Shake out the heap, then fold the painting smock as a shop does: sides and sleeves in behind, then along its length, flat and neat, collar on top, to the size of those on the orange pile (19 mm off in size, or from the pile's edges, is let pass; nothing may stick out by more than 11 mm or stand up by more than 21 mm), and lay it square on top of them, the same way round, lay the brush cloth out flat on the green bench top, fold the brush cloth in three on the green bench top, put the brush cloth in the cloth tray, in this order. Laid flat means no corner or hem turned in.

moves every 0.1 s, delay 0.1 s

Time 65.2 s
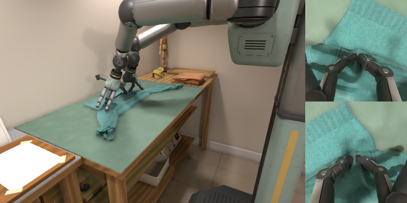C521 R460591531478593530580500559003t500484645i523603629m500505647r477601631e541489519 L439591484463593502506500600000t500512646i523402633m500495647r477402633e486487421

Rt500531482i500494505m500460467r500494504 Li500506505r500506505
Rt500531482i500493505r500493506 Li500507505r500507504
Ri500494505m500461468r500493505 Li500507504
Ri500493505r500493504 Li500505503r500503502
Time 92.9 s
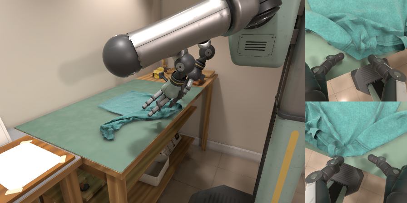C521 R540579487454589503506500600050t500465645i523603629m500532647r477600631e571500555 L514581443473589538581500559049t500534645i523397629m500467647r477398629e484515363

R496492504500503497500e498485501 L495492502497497498500e488474514
R490485508499506494500e497469502 L489486504495494496500e482455524
R487483510499507492500e499463503 L485483505493493495500e484456521
R486482512498507490500e501462503 L484481505492493494500e490462517
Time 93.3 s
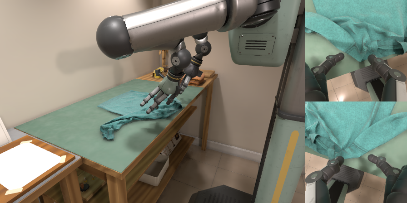C521 R537575490459591505512500599050t500465645i523603629m500532647r477600631e570493555 L510578444474591532577499563049t500534645i523397629m500467647r477398629e480505369

R485479512498507490500e503460502 L484478505491493493500e492463514
R486479512498507490500e503463500 L484479503491492493500e495465511
R485477515498508490500e505462499 L481476504493492494500e498460506
R483474520498508491500e510460499 L475472505494492494500e501454500
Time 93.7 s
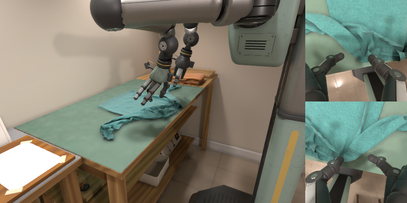C521 R531568495472596506522500598050t500465645i523603629m500532647r477600631e570476556 L504570445480596519570500571049t500534645i523397629m500467647r477398629e477488375

R482471522497508492500e514459499 L470468505495492493500e504450497
R482470522497508493500e512462496 L470467504495492493500e507451498
R481470523497509493500e508468494 L471467504495492493500e509452502
R482472523497509492500 L472468503495491494500e512455506
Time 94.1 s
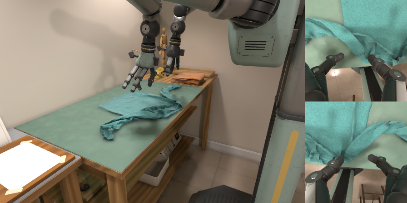C521 R522554506487599504536501593050t500465645i523603629m500532647r477600631e575458555 L490555447490599508560500580049t500534645i523397629m500467647r477398629e479467374

R482472524497508492500e501482493 L471468503495491494500e513459510
R481471524497508493500e498477487 L470469503495492494500e513465513
R485477518498506495500 L478476502497494495500e510475512
R494489507 L491489500
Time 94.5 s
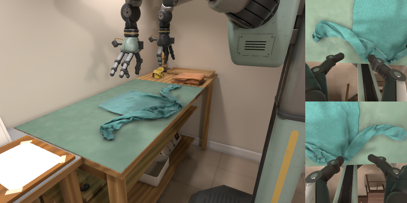C521 R514542516498600500547501588050t500465645i523603629m500532647r477600631e577448551 L477542449498600500549501587049t500534645i523397629m500467647r477398629e484449378

L499497500
R501499499 L502500499
hold
R501500500500501500500
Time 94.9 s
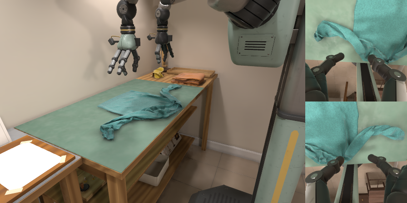C521 R513540517499600500548500588050t500465645i523603629m500532647r477600631e576446550 L476540449500600500548500588049t500534645i523397629m500467647r477398629e486446379

hold
L500500499
hold
L501500499
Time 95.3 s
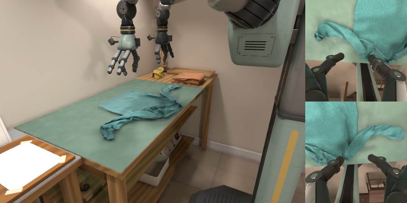C521 R513541517499600500549500587050t500465645i523603629m500532647r477600631e576446550 L476541449500600500548500588049t500534645i523397629m500467647r477398629e486446379

hold
hold
R503505495500508500500t500502500m500498500r500502498 L505505500500493500500t500498500m500502500
R504511491500515500500t500505500m500496500 L508510500500486500500t500499500m500501500
R505513491500518500500t500507499i500498502m500489498r500501499 L509512499500484500500t500492498i500502502m500511498r500502502
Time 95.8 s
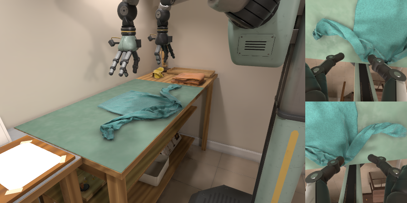C521 R513542516499600500556500583048t500466645i523603629m500532647r477600632e576447550 L477543449500600500541500591048t500534645i523397629m500468647r477398629e485447379

R505512491500519500500t500501500i500500501m500499500r500503497 L510512499500483500500t500498500i500500501m500501500r500499500
R506511491500518500500t500501500m500499500 L510512500500483500500t500498500m500502500
R506512491500518500500m500502501 L510512500500484501500t500491498i500502502m500512497r500503503
R506513491500518500500t500501500r500503498 L511513500500484500500t500499500i500500499m500500501r500501500
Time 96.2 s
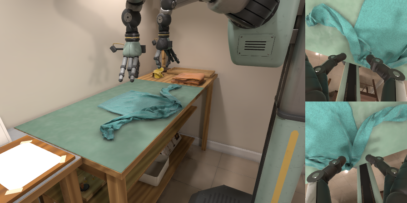C521 R515547513500600500574500567041t500469645i523603629m500527646r477599632e574452551 L480548449500600499520501598041t500530645i523397629m500472646r477397629e483451379

R505513490500518501500i500501499 L511513500500483500500m500498501
R505513490500518501500r500504497 L510512500500483500500r500498498e497507505
R505513491500519500500i500502498r500502498 L510512499500484500500i500496496
R505512492500519500500e494508498 L510512499500484500500i500496496
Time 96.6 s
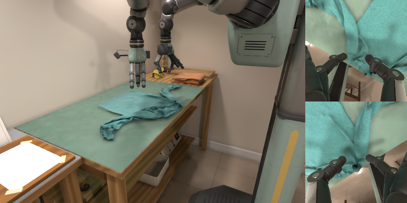C521 R517554508499600500592501540040t500470645i523601631m500528647r477603629e571456551 L485554449500600499491501600038t500529645i523401633m500473647r477398629e482455381

R506513491500518500500 L511512500500484500500
R506512491500518500500r500502498 L511512500500484500500
R506512490500518500500r500503497 L510512500501484501500
R506513491500518500500 L511513500501484500500i500496496
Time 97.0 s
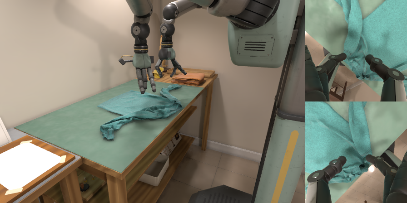C521 R519559505499600501599500516040t500470645i523601631m500528647r477600631e569460551 L489559449500600499470501595039t500529645i523401633m500472647r477397629e481459382

R506513491500518501500 L511513499500483500500
R506512491499518501500 L510513499500483500500
R506512491499518500500 L510512499500484500500i500496496e498507505
R506513491500519500500 L510512499500484500500
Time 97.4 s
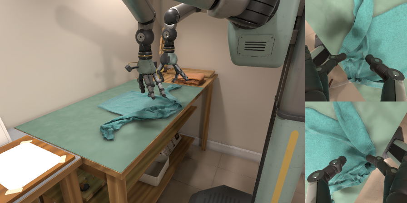C521 R521565501499600500599501488040t500470645i523601631m500528647r477600631e567465551 L493565449500600500446500584039t500529645i523402633m500472647r477397629e479464383

R506513491500519500500 L510512499500484500500
R505512492500518500500 L510513500500484500500i500496496
R505512492500518500500 L510513500500484500500
R506513492500518500500e494509497 L510512500500484501500
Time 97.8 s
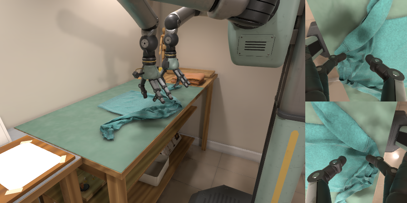C521 R524571497500600500592501460040t500470645i523601631m500528647r477600631e564471550 L497571449500600499427501568039t500529645i523402633m500472647r477397629e478468386

R506513491500518500500 L510512500500484501500
R506512491500518501500 L510512500500484500500i500496496
R506513490500518501500 L510512500501484500500
R505512490500518500500 L510512500501483500500
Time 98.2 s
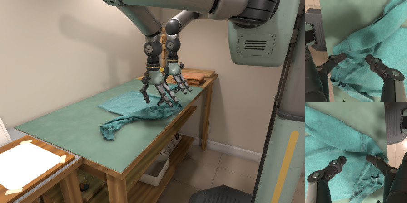C521 R526578493499600501575501433040t500470645i523601631m500528647r477600631e561475549 L501578449500600499411500545039t500529645i523402633m500472647r477397629e478472388

R504511492500517500500 L509512499500485500500
R502507495500510500500 L506507499500491500500i500496496
L503502500
hold
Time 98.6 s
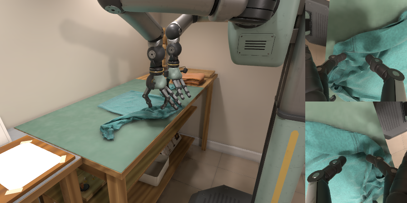C521 R527582490500600501560501420040t500470645i523601631m500528647r477600631e559480547 L504582449500600500404500528039t500529645i523402633m500472647r477397629e477477390

hold
Li500496496
hold
R501505501 L501505499
R501516503 L501516498
R501521503 L501521498
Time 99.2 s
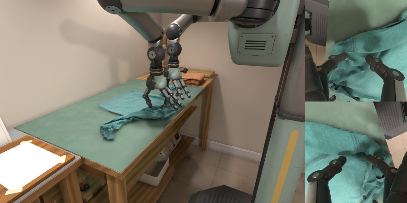C521 R527583490499600501561501420040t500470645i523601631m500528647r477600631e559481547 L504583449500600500404500529039t500529645i523403634m500472647r477397629e477478390

R501517501 L500517498i500496497e500509503
R501510500 L501510499
L501504499
Li500496496
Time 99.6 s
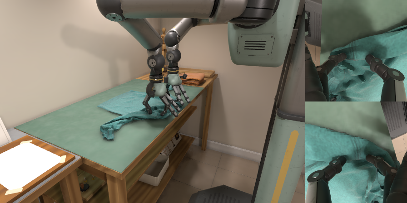C521 R527590491500600501561501420040t500470645i523601631m500528647r477600631e559486547 L504590448500600500404500529039t500529645i523402633m500472647r477397629e477482391

L501499500
Li500496497
L501499500i500498498
Li500496496
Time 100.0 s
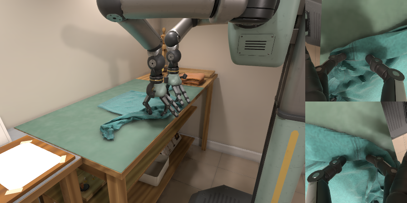C521 R527590491500600501561501420040t500470645i523601631m500528647r477600631e559486547 L504591448500600500404500529039t500529645i523401632m500472647r477397629e477482391

Li500498498
Rt500502500i500502498m500498500r500502498 Lt500498500m500503500
Rt500504500m500495500 Lt500496500m500505500
Rt500504500 Lm500505500
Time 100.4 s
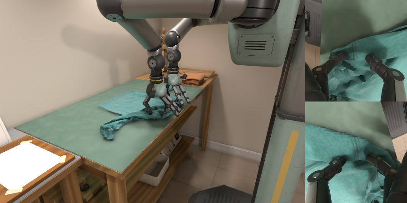C521 R527590491500600501561501420039t500471645i523601631m500527647r477600632e559486547 L504591448500600500404500529038t500528645i523397629m500473647r477397629e477482391

Rt500504500m500495500 Lt500496500m500505500
Rt500504500m500495500 Lt500496500m500505500
Rt500504500m500495500 Lt500496500m500505500
Rt500504500m500495500 Lt500496500m500505500
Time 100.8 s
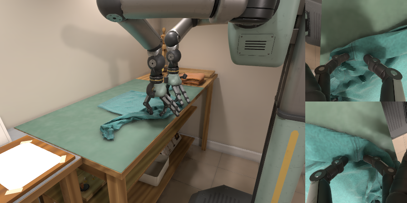C521 R527590491500600501561501420029t500475645i523600631m500521647r477599632e559486547 L504591448500600500404500529027t500524645i523397629m500479647r477397629e477482391

Rt500504500m500495500 Lt500496500m500505500
Rt500504500m500495500 Lt500496500m500505500
Rt500504500m500495500 Lt500496501m500505500
Rt500504500m500495500 Lt500496501m500506500
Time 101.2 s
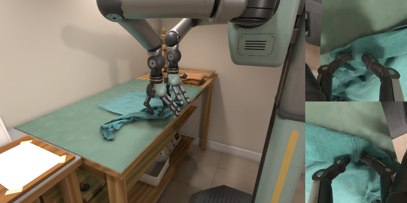C521 R527590491500600501561501420019t500479645i523600631m500516647r477599632e559486547 L504591448500600500404500529018t500520645i523397629m500485647r477397629e477482391

Rt500504500m500495500 Lt500495500m500506500
Rt500504501m500495500 Lt500494500m500506500
Rt500504501m500495500 Lt500494500m500506500
Rt500504500m500494500 Lt500494500m500506500
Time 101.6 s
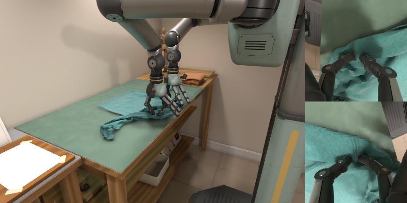C521 R527590491500600501561501420009t500484645i523600631m500510647r477599632e559486547 L504591448500600500404500529006t500515645i523397629m500491647r477397629e477482391

Rt500506500m500494500 Lt500494500m500506500
Rt500506500m500494500 Lt500494499m500506499
Rt500505500m500494500 Lt500493499m500506499
Rt500506499m500494499 Lt500495499
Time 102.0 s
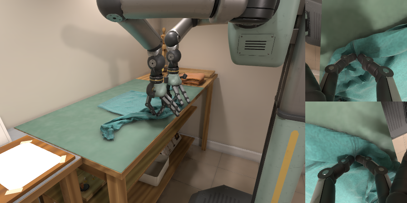C521 R527590491500600501561501420001t500487645i523600631m500506648r477599632e559486547 L504591448500600500404500529000t500512646i523397629m500494648r477397629e477482391

Rt500507499 Lt500489495i500502502m500517492r500502502
Rt500511495i500501499m500484492 Lt500478488i500506505m500533479r500506505
Rt500521489i500499501m500468480r500499500 Lt500469480m500545464
Rt500531481i500496503m500456466r500497503 Lt500468480i500506505m500545464r500506505
Rt500532480i500493505m500455464r500494504 Lt500469480i500506505r500506505
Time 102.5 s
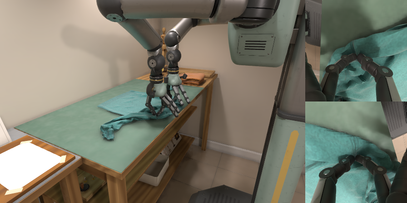C521 R527590491500600501561501420000t500488646i523599632m500505648r477597634e559486547 L504591448500600500404500529000t500510646i523402633m500495648r477402633e477482391

Ri500493505r500495504 Li500506505r500506505
R503496501500501500500i500493505r500495504 L501496498500499500500i500507505r500507505
R506490503500502500500i500493504r500493504 L500490495500497500500i500507504r500507504
R508486504500502500500i500493504r500496503 L500485492500496500500i500505503r500505503
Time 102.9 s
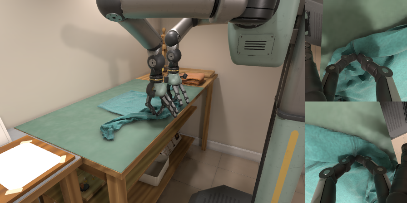C521 R528589491500600501560501420000t500489646i523591638m500505648r477592638e559485547 L504589448500600500404500528000t500510646i523409639m500495648r477409638e477482391

R509484505500502500500i500493504r500497502e508488508 L501484491500495500500i500505503r500506503
R509484505500502500500i500493504r500496502 L501484491500495500500i500507504r500507504
R508484505500503500500i500493504r500499501 L501485491500496500500t500472482i500506503m500539467
R508484505r500499500 L500484491500496500500t500473483r500505503
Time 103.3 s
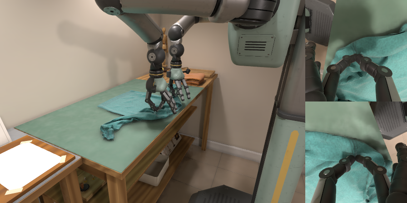C521 R531583493499600501557501418000t500489646i523583643m500505648r477586642e563481550 L504583444500600500402500521000t500506644i523416643m500499647r477417643e477478385

R509485505500502500500r500498501e508486506 L501484491499495500500i500503501
R508488503500502500500r500499500 L501487493499496500500i500503501
R504493502i500499500r500497501 Lt500483492i500500499m500525483r500499499
Rr500497501 Li500497498r500497498
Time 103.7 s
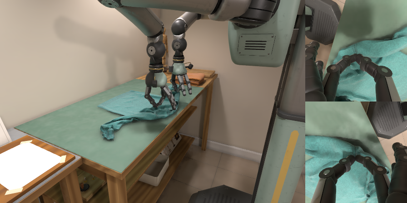C521 R534577495499600501555501416000t500489646i523579645m500505648r477585642e566476553 L504577441500600500401500515000t500506644i523420644m500499647r477420645e477474381

Ri500499500r500496502 Lt500483491i500495498m500526482r500496497
Rr500495502 L501499500t500485492i500495498m500523484r500496498
Li500496498m500523485r500496498
Lt500481490m500528481
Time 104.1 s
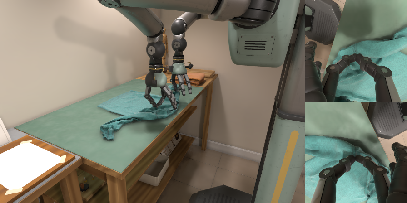C521 R534577495499600501554501416000t500489646i523578645m500505648r477581644e566475553 L504577441500600499401500515000t500506644i523416642m500498647r477417642e477474381

L501498500t500477486i500501500m500535473r500501500
L501498500i500503501m500534474r500503501
Lt500479487i500503502m500533476
Lt500478487m500535474r500502501
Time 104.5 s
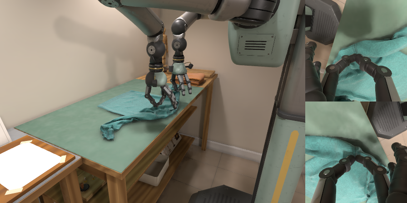C521 R534577495499600501555501416000t500489646i523578645m500505648r477578645e566475553 L504577441500600499401500515000t500505644i523417642m500497646r477417642e477474381

Lt500477486i500502501m500536473r500502501
Li500502501
Lt500478486i500502501m500535473
Lr500501501
Lt500477486
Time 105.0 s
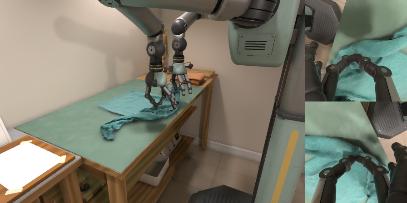C521 R534577495499600501555501416000t500489646i523578645m500505648r477578645e566475553 L504577441500600499401500515000t500505643i523419643m500497646r477419643e477474381

Lt500476485m500537470r500501501
Li500501501r500502501
Lm500537471
hold
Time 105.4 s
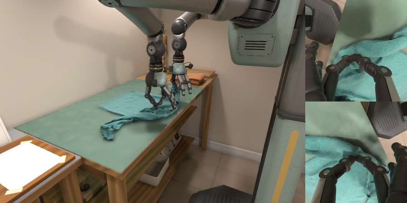C521 R534577495499600501555501416000t500489646i523578645m500505648r477578645e566475553 L504577441500600499401500515000t500505643i523420644m500497646r477420644e477474381

Li500501500
L501501502500501500500t500483489i500497498m500530478r500497498
L501503505500503500500t500502498i500488493m500506493r500487493
L501505507500505501500t500521501i500480488m500480499r500480488
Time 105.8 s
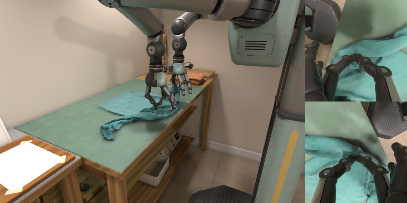C521 R534577495499600501555501416000t500489646i523578645m500505648r477578645e566475553 L504577442500600499401500516000t500505643i523419644m500497646r477419644e477474381

L501505507500505501500t500525502i500482487m500474501
L501505507500504500500i500487490r500489491
L501506507501504500500r500494494
L501506507501504500500r500496496
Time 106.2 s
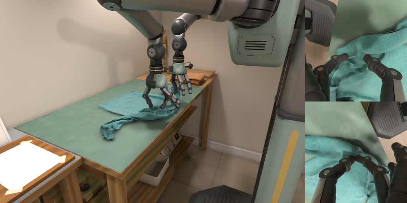C521 R534577495499600501554501416000t500489646i523578645m500505648r477578645e566475553 L504579445500600499403500522031t500525645i523401632m500476646r477402633e477476385

L501506507500505500500
L501504505t500501500
L501501502500501500500
hold
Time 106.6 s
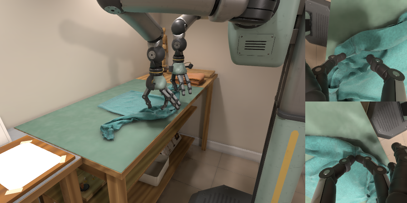C521 R534577495499600501555501416000t500489646i523578645m500505648r477578645e566475553 L504582448500600500404500528042t500531645i523397629m500471647r477398629e477477388

hold
hold
hold
hold
hold
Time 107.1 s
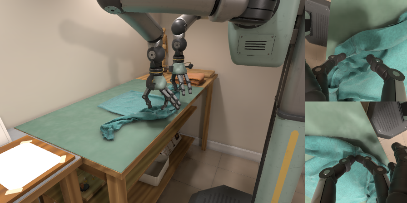C521 R534577495499600501555501416000t500489646i523578645m500505648r477578645e566475553 L504582448500600500404500528042t500531645i523397629m500471647r477398629e477477388

hold
hold
hold
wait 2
L500500499
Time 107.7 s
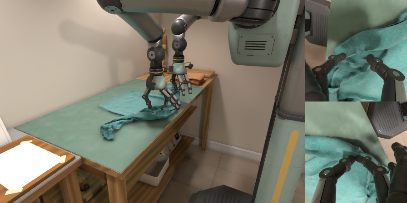C521 R534577495499600501555501416000t500489646i523578645m500505648r477578645e566475553 L504582448500600500404500528042t500531645i523397629m500471647r477398629e477477388

hold
hold
hold
L501503499500494500500
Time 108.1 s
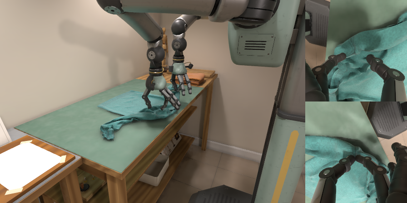C521 R534577495499600501555501416000t500489646i523578645m500505648r477578645e566475553 L504582447500600500404500528042t500531645i523397629m500471647r477398629e477477388

L501507499500489500500
L501508498500487500500e500505502
L500508498500486500500
L500508498500486501500
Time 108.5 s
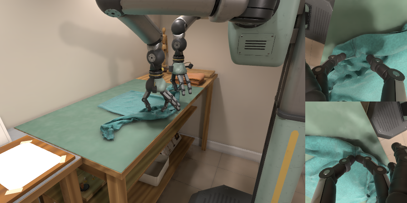C521 R534577495499600501555501416000t500489646i523578645m500505648r477578645e566475553 L504585447500600500401500512042t500531645i523397629m500471647r477398629e477479388

L501508498500488501500
L501507499500492500500
L501507499
L501506499
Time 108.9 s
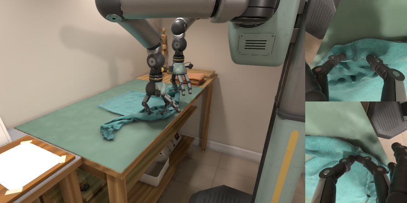C521 R534577495499600501555501416000t500489646i523578645m500505648r477578645e566475553 L504589447500600499400500497042t500531645i523397629m500471647r477398629e477482388

L500505500
L500503500
hold
hold
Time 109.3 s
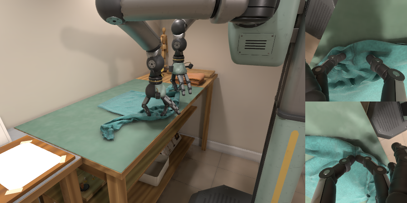C521 R534577495499600501555501416000t500489646i523578645m500505648r477578645e566475553 L504591447500600499400500497041t500531645i523397629m500471647r477398629e477484389

Lt500498500m500502500
Lt500495500m500505500
hold
Lt500495500m500505500
Lt500495500m500505500
Lt500495500m500505500
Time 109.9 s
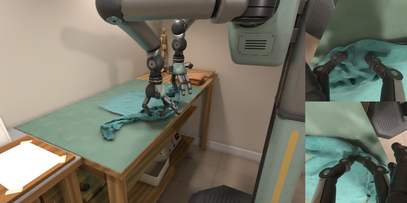C521 R534577495499600501555501416000t500489646i523578645m500505648r477578645e566475553 L504591447500600499400500497033t500527645i523397629m500476647r477398629e477484389

Lt500495500m500505500
Lt500495500m500506500
Lt500494500m500506500
Lt500494500m500506500
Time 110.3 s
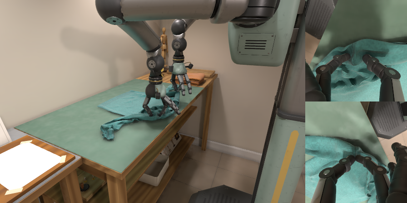C521 R534577495499600501555501416000t500489646i523578645m500505648r477578645e566475553 L504591447500600500400500497024t500522645i523397629m500481647r477398629e477484389

Lt500494500m500506500
Lt500494500m500506500
Lt500494500m500506500
Lt500494500m500506500
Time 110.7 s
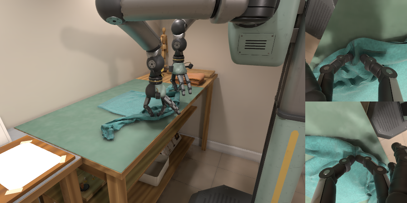C521 R534577495499600501555501416000t500489646i523578645m500505648r477578645e566475553 L504591447500600500400500497011t500516645i523397629m500488647r477398629e477484389

Lt500494499m500506499
Lt500494499m500507499
Lt500494499m500507499
Lt500494499
Lt500493497i500501501m500511495r500500501
